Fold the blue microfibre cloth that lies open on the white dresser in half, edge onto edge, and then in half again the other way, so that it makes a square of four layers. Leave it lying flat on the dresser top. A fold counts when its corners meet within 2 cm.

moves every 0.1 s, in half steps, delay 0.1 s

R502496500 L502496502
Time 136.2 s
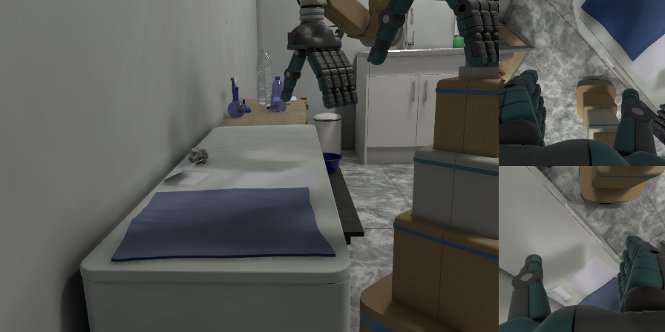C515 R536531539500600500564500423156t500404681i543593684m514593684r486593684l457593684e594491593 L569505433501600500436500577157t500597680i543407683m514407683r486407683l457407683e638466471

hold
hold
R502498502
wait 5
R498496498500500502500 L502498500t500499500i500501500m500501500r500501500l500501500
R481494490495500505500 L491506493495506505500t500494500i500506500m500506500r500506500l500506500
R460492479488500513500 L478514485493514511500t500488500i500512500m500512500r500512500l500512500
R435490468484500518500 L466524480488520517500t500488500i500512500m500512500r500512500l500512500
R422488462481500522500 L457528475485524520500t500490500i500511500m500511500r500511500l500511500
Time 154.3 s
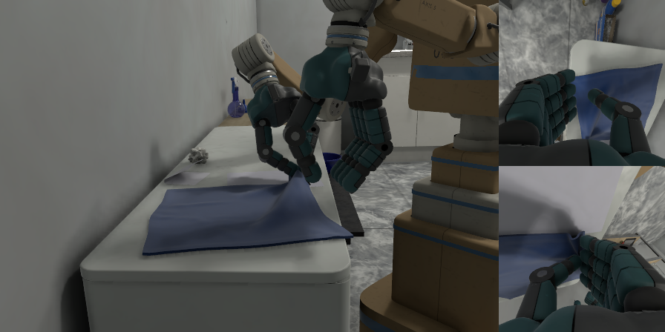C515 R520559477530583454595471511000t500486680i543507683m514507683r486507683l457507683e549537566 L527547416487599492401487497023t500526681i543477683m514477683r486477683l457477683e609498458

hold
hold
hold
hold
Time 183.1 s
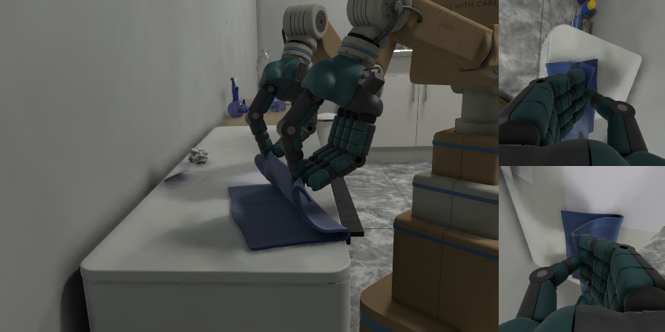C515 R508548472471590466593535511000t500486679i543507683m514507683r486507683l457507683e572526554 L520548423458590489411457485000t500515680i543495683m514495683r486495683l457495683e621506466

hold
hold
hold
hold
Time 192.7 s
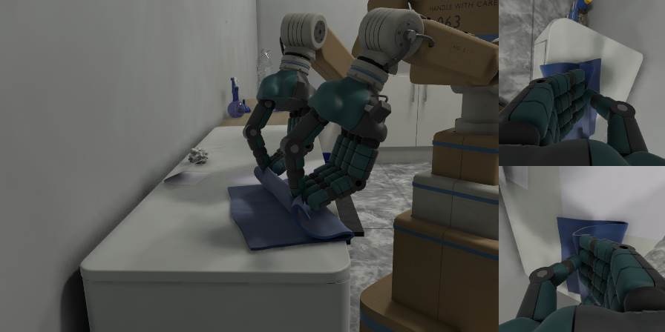C515 R506556471471593479594532513000t500486679i543507683m514507683r486507683l457507683e571522549 L519556423452587491414451485000t500515679i543495683m514495683r486495683l457495683e625511466

R502496502
hold
L502498502
hold
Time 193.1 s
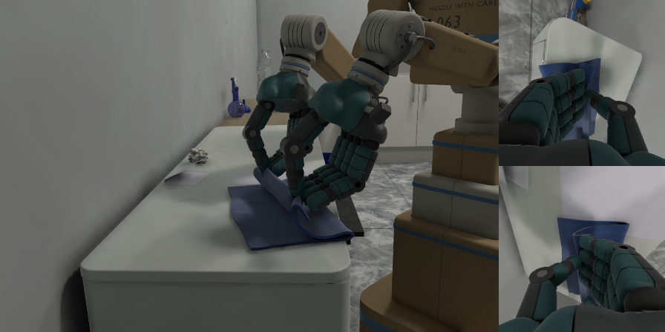C515 R506556471471593479594532513000t500486679i543507683m514507683r486507683l457507683e571522549 L519556423451587491415450485000t500515679i543495683m514495683r486495683l457495683e626512467

hold
hold
hold
hold
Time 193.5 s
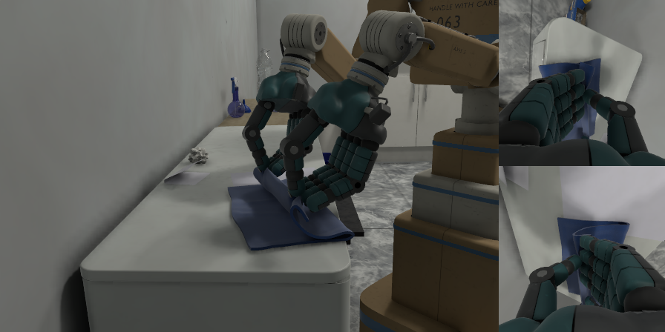C515 R506556471471593479594532513000t500486679i543507683m514507683r486507683l457507683e571522549 L519556423451587491415450485000t500515679i543495683m514495683r486495683l457495683e626511467

hold
hold
hold
hold
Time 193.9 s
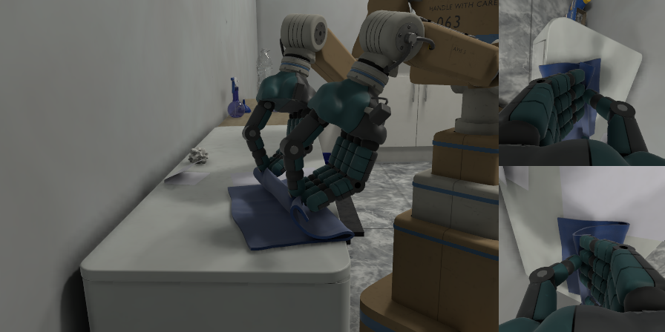C515 R506556471471593479594532513000t500486679i543507683m514507683r486507683l457507683e571522550 L519556423451587491415450485000t500515679i543495683m514495683r486495683l457495683e626512467

hold
hold
hold
hold
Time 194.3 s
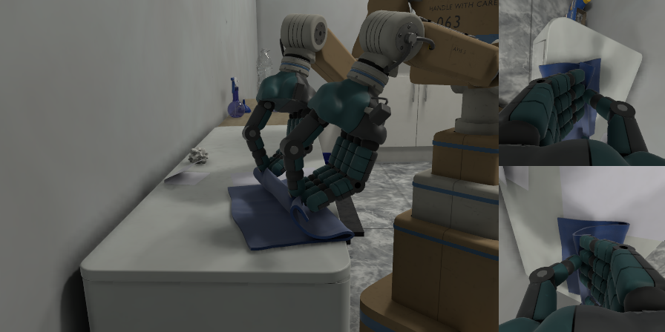C515 R506556471471593479594532513000t500486679i543507683m514507683r486507683l457507683e571522550 L519556423451587491415450485000t500515679i543495683m514495683r486495683l457495683e626512467

hold
hold
hold
hold
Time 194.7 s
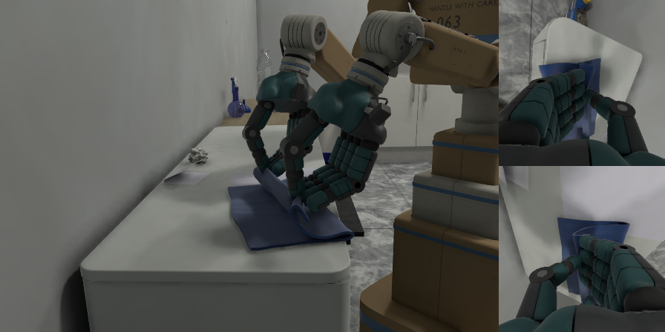C515 R506556471471593479594532513000t500486679i543507683m514507683r486507683l457507683e571522550 L519556423451587491415450485000t500515679i543495683m514495683r486495683l457495683e626512467

hold
L502494502
R502494502
Re489500493 Le491496493
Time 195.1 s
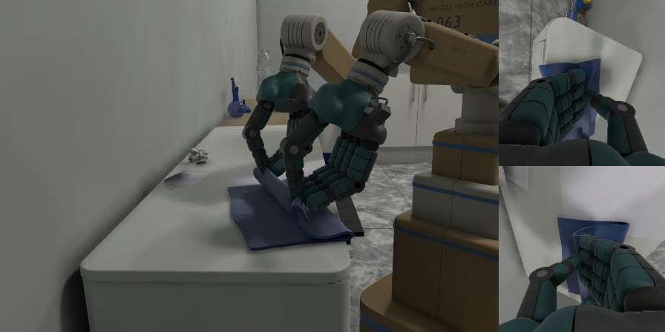C515 R506556471471593479594532513000t500486679i543507683m514507683r486507683l457507683e571522550 L519556423451587491415450485000t500515679i543495683m514495683r486495683l457495683e626511467

Re485508490 Le489506491
Re483512490 L504496502e489512491
Re483514490 L502492500e489514489
R502494502e481518488 Le488518486
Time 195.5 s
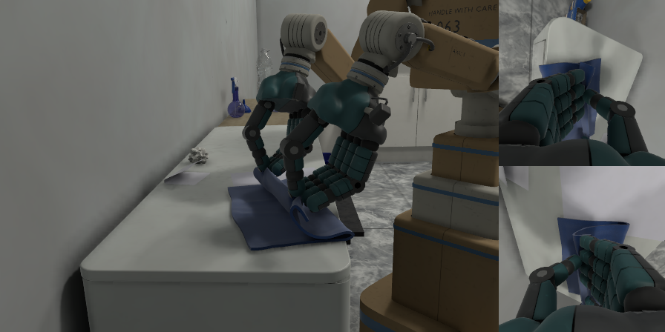C515 R506556471471593479594532513000t500486679i543507683m514507683r486507683l457507683e570524549 L519556423451587491415450485000t500515679i543495683m514495683r486495683l457495683e625515466

Re480522485 L502494502e486522486
Re478522485 Le486524486
Re478522485 Le484522486
Re478522485 Le486522484
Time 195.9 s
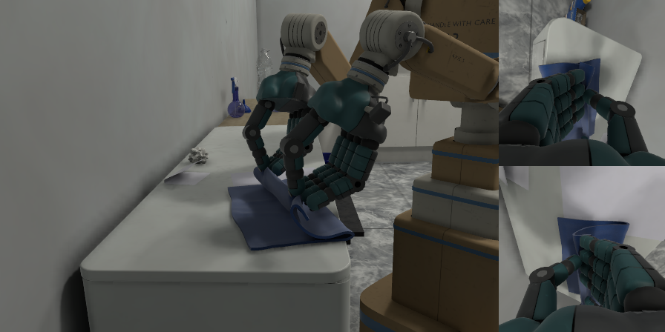C515 R506556471471593479594532513000t500486679i543507683m514507683r486507683l457507683e567531547 L519556423451586491415450485000t500515679i543495683m514495683r486495683l457495683e624522464

Re478520485 Le486522484
Re478520485 L502496502e486522484
R500496500e478520485 Le486522484
R502498500e476520485 Le484522484
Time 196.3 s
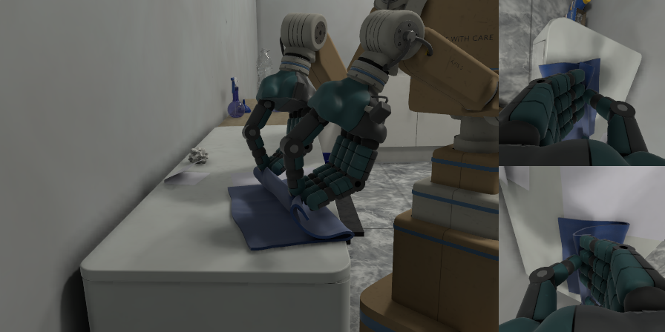C515 R506555471471593479594532513000t500486679i543507683m514507683r486507683l457507683e564537545 L519556423451586491415450485000t500515679i543495683m514495683r486495683l457495683e622529462

R502498502502500500500e479518487 L502496502e486518484
Re483512490 L502498502e487512488
R500496502e485506494 L502496502e489504491
R502500502e488504497 Le491500493
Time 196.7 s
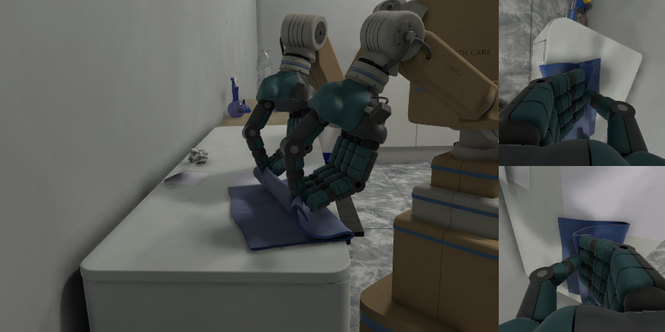C515 R506556471471593479594532513000t500486679i543507683m514507683r486507683l457507683e561542542 L519556423451586491415450485000t500515679i543495683m514495683r486495683l457495683e621535460

hold
R502498502
hold
hold
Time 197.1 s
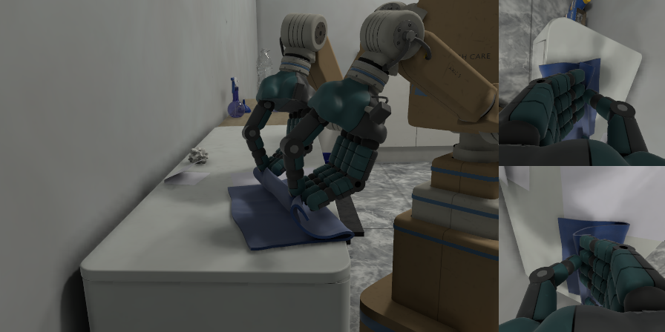C515 R506556471471593480594532513000t500486679i543507683m514507683r486507683l457507683e560543542 L519556423451586491415450485000t500515679i543495683m514495683r486495683l457495683e620536459

hold
hold
hold
hold
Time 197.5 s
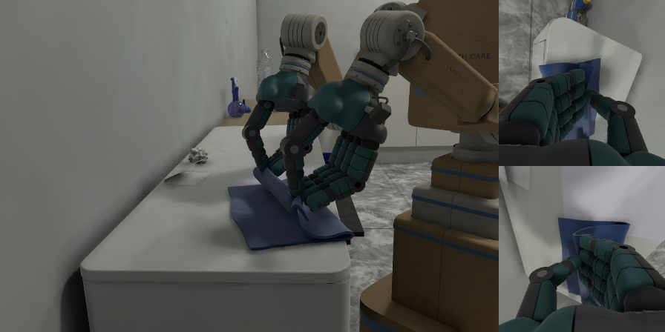C515 R506556471471593480594532513000t500486679i543507683m514507683r486507683l457507683e560543542 L519556423451586491415450485000t500515679i543495683m514495683r486495683l457495683e620536459

R496504500502500500500 L496506502500500498500
R488512499506500499500 L490514501500502496500
R482518498510502499500 L486520498501502494500
R480520496510502499500 L484520498501500494500
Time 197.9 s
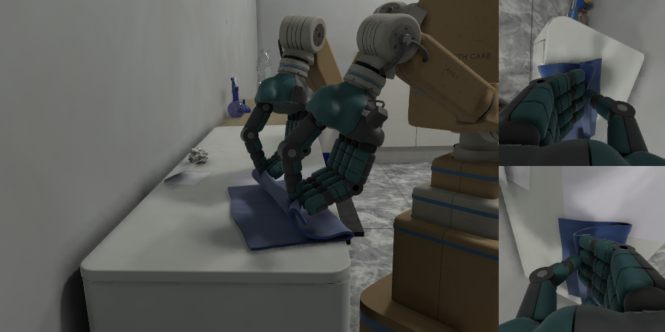C515 R504557471471594482594532514000t500486679i543507683m514507683r486507683l457507683e560542542 L518558423452587492414451486000t500515679i543495683m514495683r486495683l457495683e619535459

R482518496510502499500 L484520500501500494500
R486516498510500499500 L486516500501500494500
R490512499506500501500 L492512501
R492508501504500500500 L496506502500500498500
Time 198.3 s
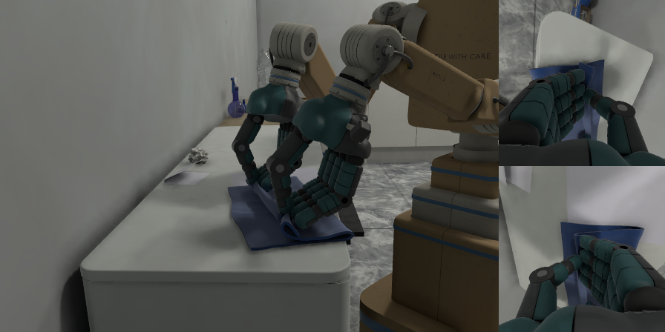C515 R500562470472595490594529515000t500486679i543507683m514507683r486507683l457507683e558538539 L514563422456590493411456486000t500515679i543495683m514495683r486495683l457495683e615530460

L500502502
hold
R502498502
hold
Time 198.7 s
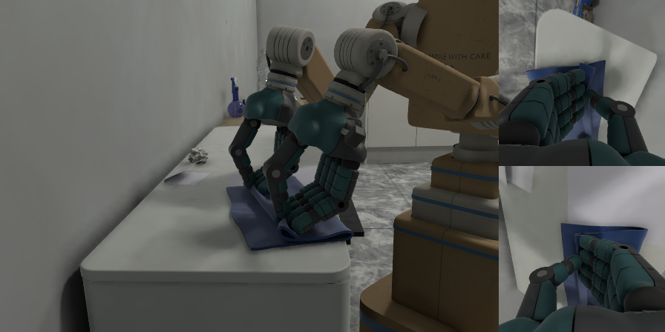C515 R499563470472596492594529516000t500486679i543507683m514507683r486507683l457507683e557537539 L513564422457590493411457485000t500515679i543495683m514495683r486495683l457495683e614529460

hold
hold
hold
hold
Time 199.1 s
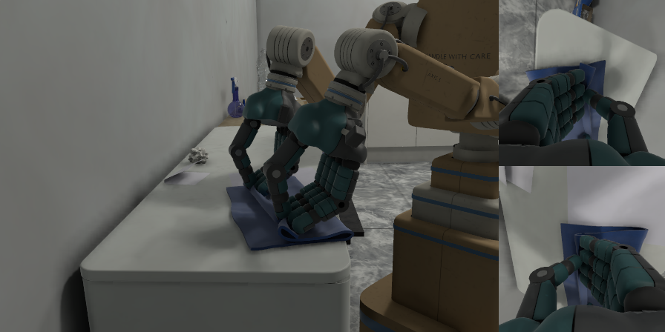C515 R499564470472596492594529516000t500486679i543507683m514507683r486507683l457507683e557537539 L513565422457590493411457485000t500515679i543495683m514495683r486495683l457495683e614529460

hold
hold
hold
hold
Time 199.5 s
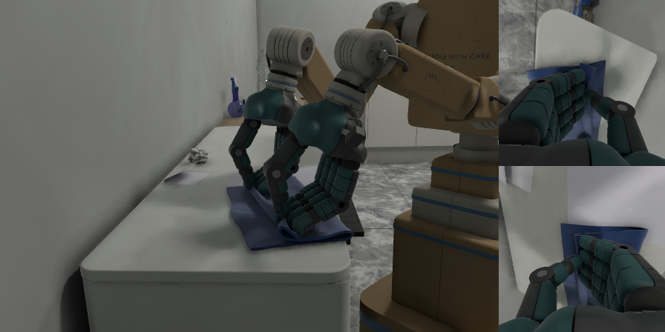C515 R499564470472596492594529516000t500486679i543507683m514507683r486507683l457507683e557537539 L513565422457590493411457485000t500515679i543495683m514495683r486495683l457495683e614529460

hold
hold
hold
hold
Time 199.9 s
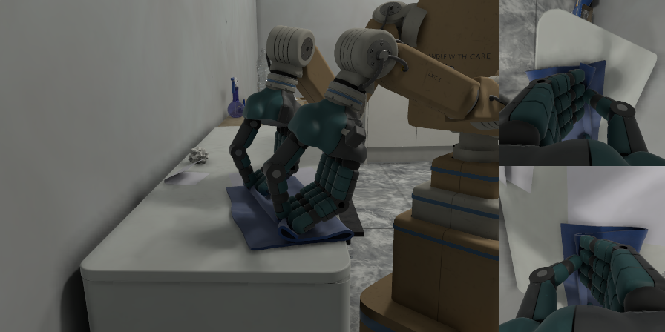C515 R499564470472596492594529516000t500486679i543507683m514507683r486507683l457507683e557537539 L513565422457590493411457485000t500515679i543495683m514495683r486495683l457495683e614529460

hold
hold
hold
hold
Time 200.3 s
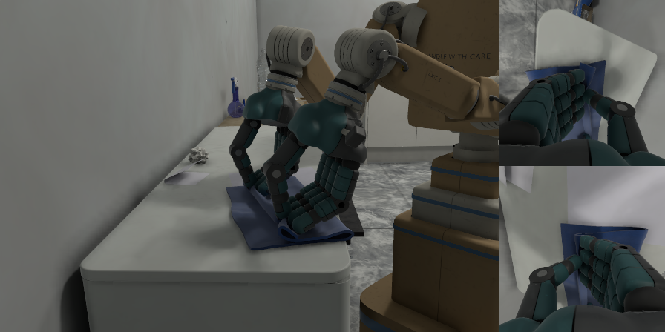C515 R499564470472596492594529516000t500486679i543507683m514507683r486507683l457507683e557537539 L513565422457590493411457485000t500515679i543495683m514495683r486495683l457495683e614529460

hold
hold
hold
hold
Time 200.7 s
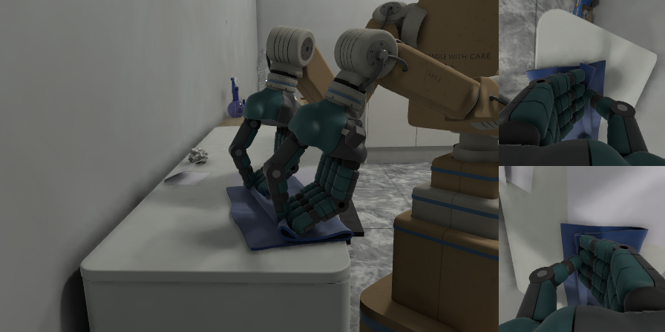C515 R499564470472596492594529516000t500486679i543507683m514507683r486507683l457507683e557537539 L513565422457590493411457485000t500515679i543495683m514495683r486495683l457495683e614529460

hold
hold
hold
hold
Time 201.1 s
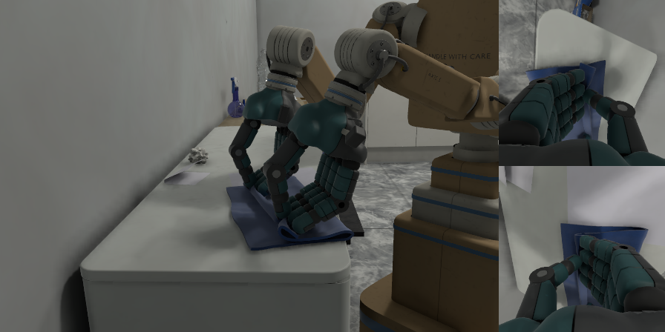C515 R499564470472596492594529516000t500486679i543507683m514507683r486507683l457507683e557537539 L513565422457590493411457485000t500515679i543495683m514495683r486495683l457495683e614529460

hold
hold
hold
hold
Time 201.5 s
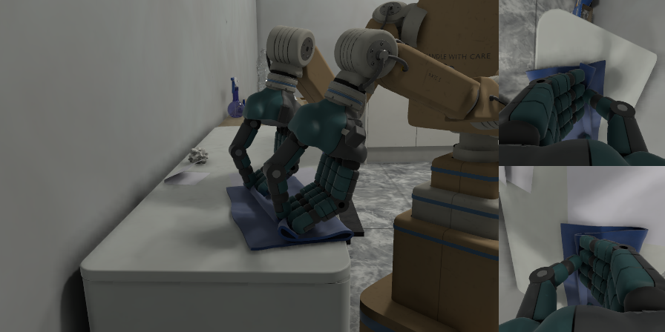C515 R499564470472596492594529516000t500486679i543507683m514507683r486507683l457507683e557537539 L513565422457590493411457485000t500515679i543495683m514495683r486495683l457495683e614529460

hold
hold
hold
hold
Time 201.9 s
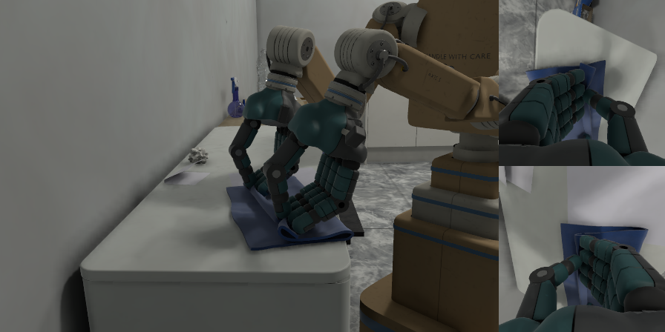C515 R499564470472596492594529516000t500486679i543507683m514507683r486507683l457507683e557537539 L513565422457590493411457485000t500515679i543495683m514495683r486494683l457495683e614529460

hold
hold
hold
hold
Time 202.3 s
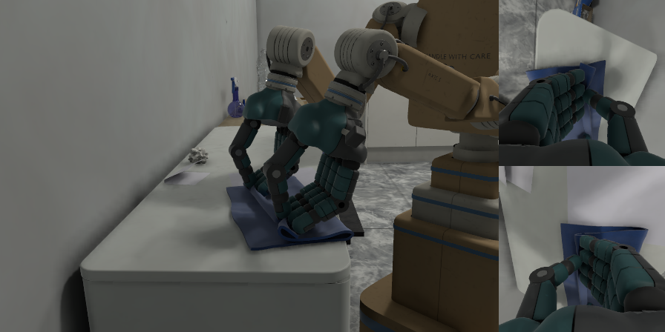C515 R499564470472596492594529516000t500486679i543507683m514507683r486507683l457507683e557537539 L513565422457590493411457485000t500515679i543495683m514495683r486494683l457495683e614529460

hold
hold
hold
hold
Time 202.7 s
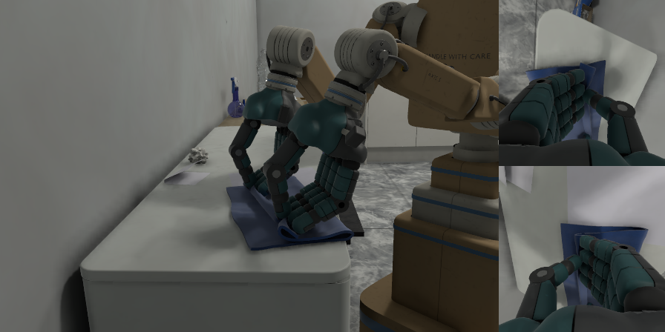C515 R499564470472596492594529516000t500486679i543507683m514507683r486507683l457507683e557537539 L513565422457590493411457485000t500515679i543495683m514495683r486494683l457495683e614529460

hold
hold
hold
hold
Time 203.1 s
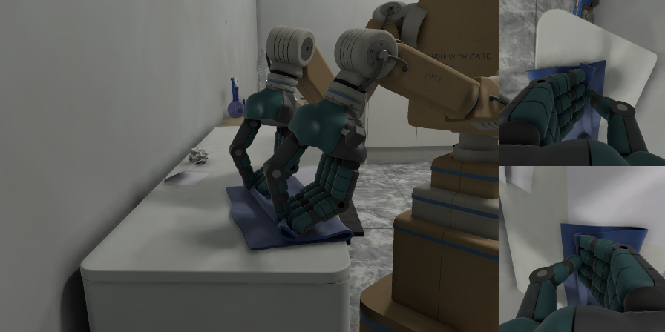C515 R499564470472596492594529516000t500486679i543507683m514507683r486507683l457507683e557537539 L513565422457590493411457485000t500515679i543495683m514495683r486494683l457495683e614529460

hold
hold
hold
hold
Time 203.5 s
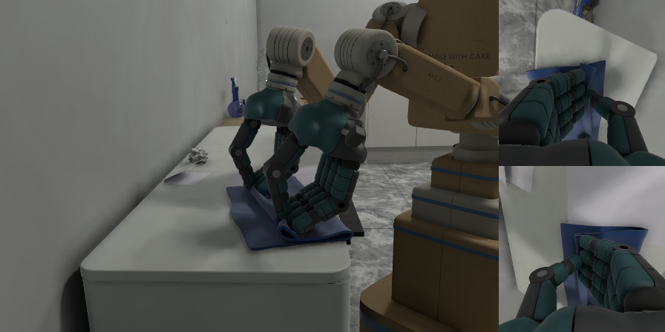C515 R499564470472596492594529516000t500486679i543507683m514507683r486507683l457507683e557537539 L513565422457590493411457485000t500515679i543495683m514495683r486494683l457495683e614529460

hold
R502496502500502502500i500489495m500489495l500489495 L500496500
R500494502t500519491i500493497m500493497r500493497l500493497 L500494500498498502500t500481491i500506497m500506497r500506497l500506497
R498494502t500505497i500504499m500504499r500504499l500504499 L498494500t500495497i500495499m500495499r500495499l500495499
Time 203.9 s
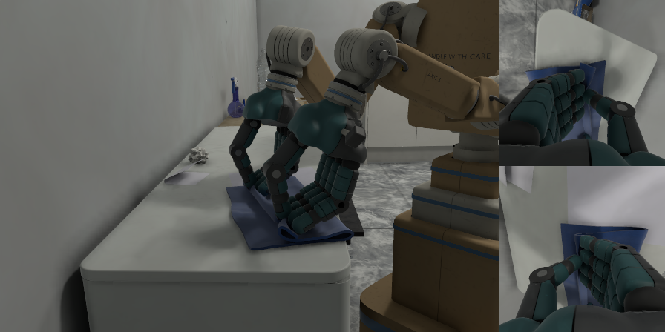C515 R499564470471595492594530515000t500486679i543507683m514507683r486507683l457507683e557537539 L513565422457590493411457485000t500515679i543495683m514495683r486494683l457495683e614529460

R494492501500500502500t500492500i500512500m500512500r500512500l500512500 L496494502500500502500t500507500i500487500m500487500r500487500l500487500
R488492501t500489501i500513500m500513500r500513500l500513500 L490492499500500504500t500510501i500486500m500486500r500486500l500486500
R484492498500500502500t500487502m500512501r500512501 L484490498499500508500t500512502r500487500
R476488497498500504500t500492501m500505500r500506500 L476486499499500510500t500507501r500494500
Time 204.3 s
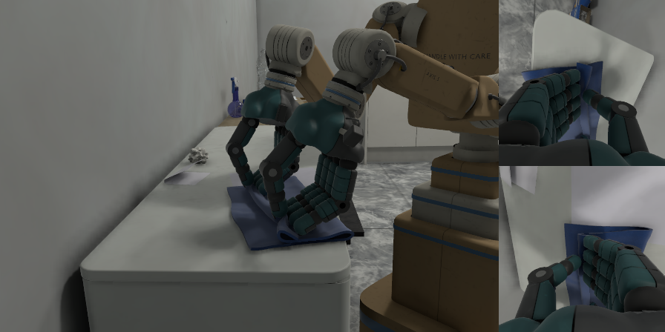C515 R497563469470595492594530515007t500483679i543516683m514516683r486516683l457516683e556536539 L512564421456589492412455485008t500518679i543484683m514484683r486484683l457484683e614528460

R470484496t500497500r500502500 L470482496501500512500t500503501r500498500
R464480496498500504500t500499500 L466478496500502514500
R464476496497500506500 L466476494498500514500
R470470498497500506500 L470468496499500512500
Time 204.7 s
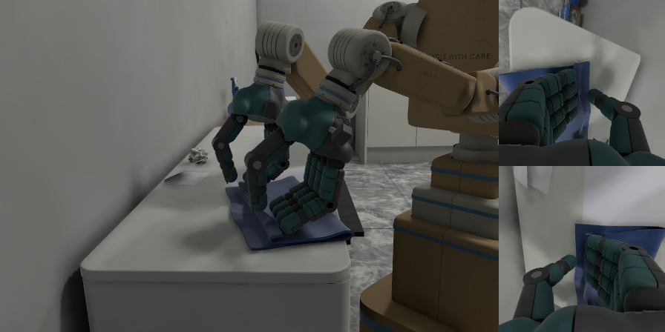C515 R491560468468594491593533515019t500476680i543521683m514521683r486521683l457521683e553532538 L505561420449585493416448485020t500524680i543479683m514479683r486479683l457479683e612525459

R476460497 L476460499501500510500
R482448498498498502500 L484446500
R490444499498498502500 L492442501500500504500
R496460502 L498460502
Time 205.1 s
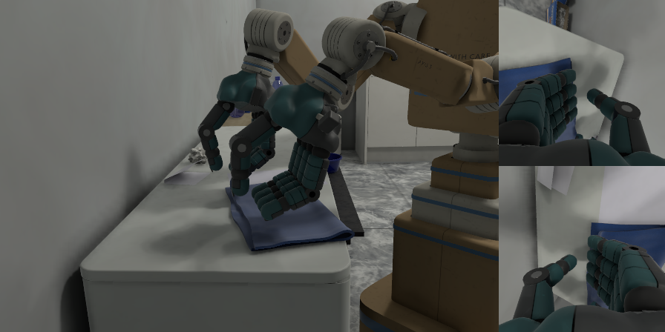C515 R485553467466594490593535515019t500476680i543521683m514521683r486521683l457521683e548526538 L498554419443582493419443485020t500524680i543479683m514479683r486479683l457479683e610519459

hold
L504498502
hold
R504496502
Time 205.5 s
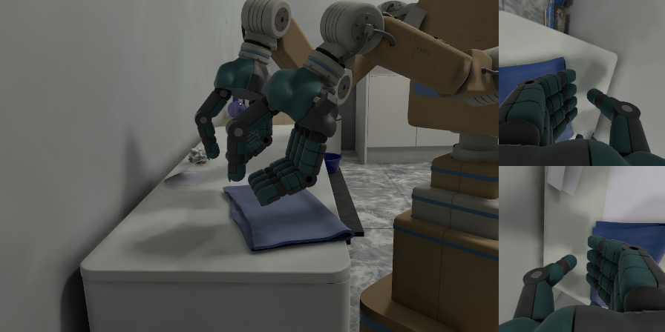C515 R484548467466593489592535515019t500476680i543521683m514521683r486521683l457521683e547523537 L498549419442581492420442485020t500524680i543479683m514479683r486479683l457479683e609517458

hold
hold
L506496503
hold
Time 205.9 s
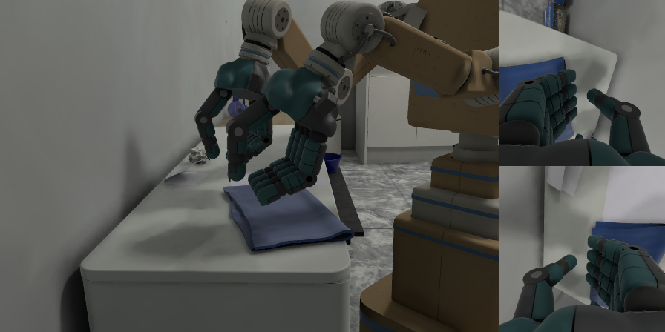C515 R484548467466593489592536515019t500476680i543521683m514521683r486521683l457521683e547523537 L498549419442581492420442485020t500524680i543479683m514479683r486479683l457479683e609517458

hold
hold
R504490502 L503490504
R504476502e500468496 L503474504e494462501
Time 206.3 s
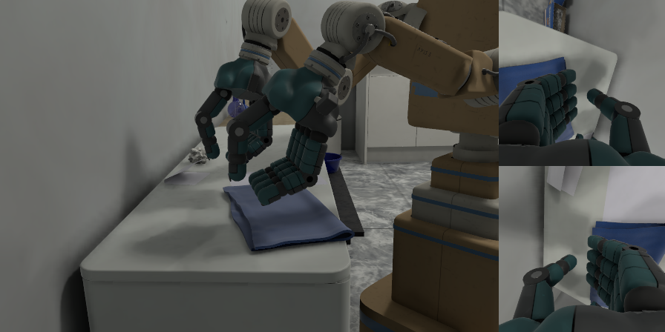C515 R484548467466593489592535515019t500476680i543521683m514521683r486521683l457521683e547523537 L498549419442581492420442485020t500524680i543479683m514479683r486479683l457479683e609517458

R502458502e502446498 L504456502e496438503
R502442502e502432498 L505440505e496424503
R504444502e502432496 L507444505e495424505
R504454502e502438496 L506454503e495428505
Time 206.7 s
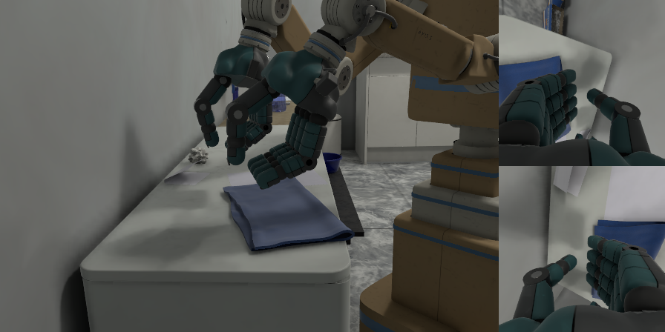C515 R484541467466593489592536515019t500476680i543521683m514521683r486521683l457521683e548516538 L498541419442581492420442485020t500524680i543479683m514479683r486479683l457479683e610509459

R502460502e504442498 L504462502e495430505
R502462502e504444498 L505462505e495432505
R502460502e504442498 L505460505e495430505
R504468502e504444498 L505468505e495430507
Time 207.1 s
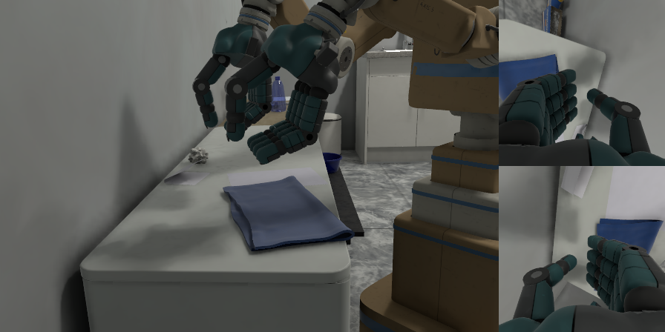C515 R484532467466593489592535515019t500476680i543521683m514521683r486521683l457521683e548505538 L498532419442581492420442485020t500524680i543479683m514479683r486479683l457479683e610498459

Re504460498 Le493444507
L506498503
R502502502
hold
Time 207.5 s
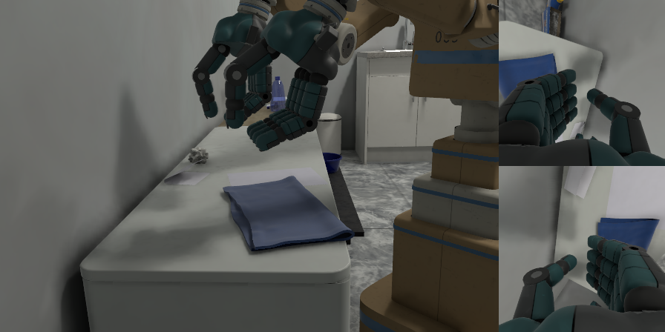C515 R484529467466593489592535515019t500476680i543521683m514521683r486521683l457521683e550499538 L498529419443581492420442485020t500524680i543479683m514479683r486479683l457479683e610491461

hold
R507504507490528497500t500498500i500502500m500502500r500502500l500502500 L516492500494506499500
R509518509479558493500 L525494495490514499500
R509524507471582490500 L532496488486520498500
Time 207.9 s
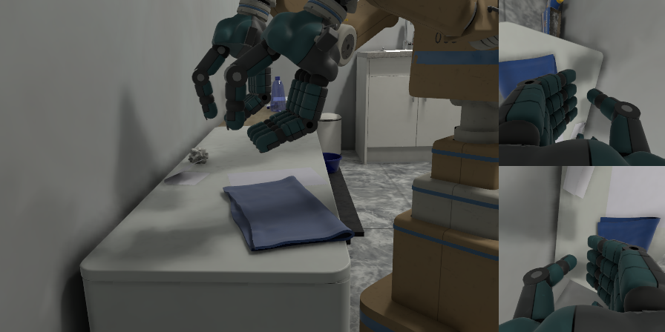C515 R484529467466593489593535507019t500476680i543521683m514521683r486521683l457521683e550500539 L499529419443581492420442487020t500524680i543479683m514479683r486479683l457479683e611492460

R509520507467594490500 L534494484482522498500
R513520510465600490500 L538494482480524498500
R513520512463602489500 L538496484482524498500
R513520512463602489500 L538496486482524498500
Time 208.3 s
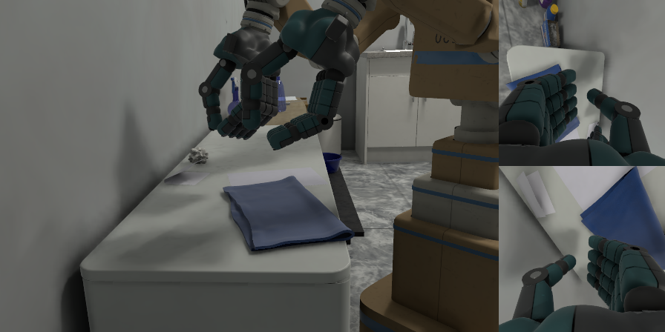C515 R486535469466593490577522440022t500474680i543523683m514523683r486523683l457523683e552505540 L505529415443581491418443508020t500524680i543479683m514479683r486479683l457479683e615498458

R513520512463600487500 L536496486482524496500
R512518514461602487500 L538496484480524496500
R512516514463602487500 L536496486482524498500
R514516514465600488500 L531498490482524498500
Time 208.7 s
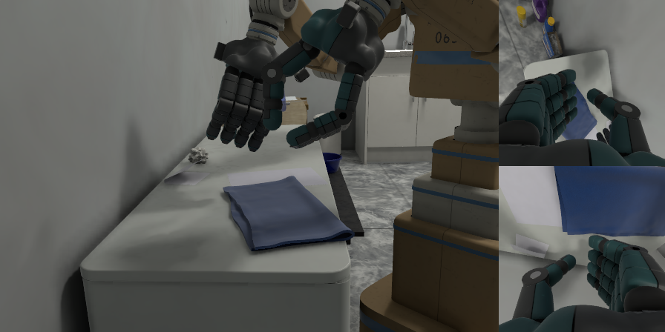C515 R488540471466593489513493401023t500474680i543523683m514523683r486523683l457523683e554510542 L513529411443581490420448530020t500524680i543479683m514479683r486479683l457479683e620503455

R515514512463602489500 L527498489482524496500
R514516514463602489500 L523496493482524496500
R514514514463600487500 L521496494482524498500
R514514516463600487500 L521498494482524498500
